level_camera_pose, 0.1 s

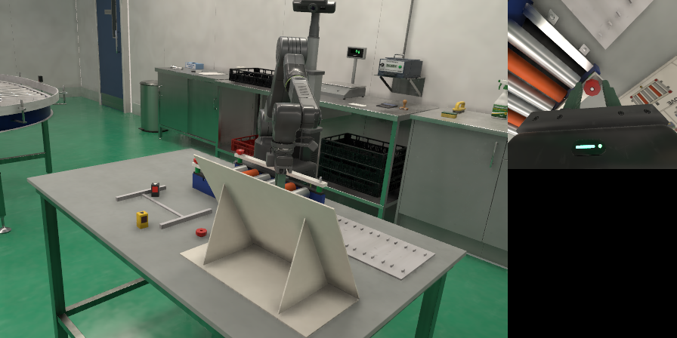R 102 453 1195, 0 100 0, 7 0 -100, 38. Base. Camera 569, 2 31 95, 100 -6 0
R526613549500600500507500400038 B500500500

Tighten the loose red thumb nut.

R526613549500600500535500406023
